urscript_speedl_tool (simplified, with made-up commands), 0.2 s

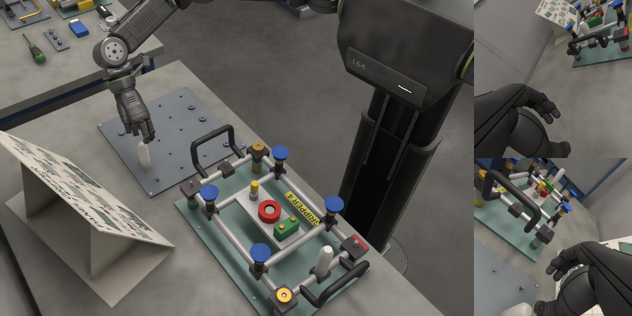R -219 799 769, 0 100 -1, 51 -1 -86, 36, tips 13 15 104, 20 64 105, 5 64 105, -8 34 56, -18 33 50. L 459 708 186, 0 100 0, 100 0 -9, 32, tips 12 -17 104, 20 -61 106, 5 -62 105, -8 -34 55, -18 -33 50. Base. Camera 943, 1 76 65, 100 -1 0

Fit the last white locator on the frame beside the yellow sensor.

right: speedl(in_tool([-0.015, -0.044, 0.072, 0.00, 0.00, 0.00]), a=5)
right: rq_move(140)
right: set_thumb([0.000, 0.000, 0.000])
right: set_index([0.000, 0.000, 0.000])
right: set_middle([0.000, 0.000, 0.000])
right: set_ring([0.000, 0.000, 0.000])
right: set_little([0.000, 0.000, 0.000])
left: speedl(in_tool([0.000, 0.000, 0.000, 0.00, 0.00, 0.00]), a=5)
left: rq_move(153)
left: set_thumb([0.000, 0.000, 0.000])
left: set_index([0.000, 0.000, 0.000])
left: set_middle([0.000, 0.000, 0.000])
left: set_ring([0.000, 0.000, 0.000])
left: set_little([0.000, 0.000, 0.000])
set_base([0.000, 0.000, 0.00])
